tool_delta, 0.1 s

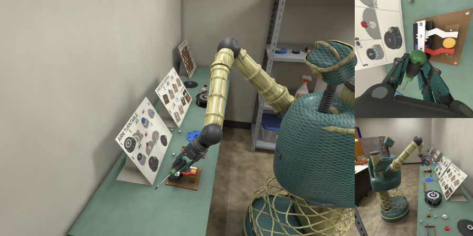R 2 755 792, -55 82 12, 68 53 -50, 32. Base. Camera 885, -1 53 84, 100 2 0

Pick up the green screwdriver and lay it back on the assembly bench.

R473542511488501534469 B500500500
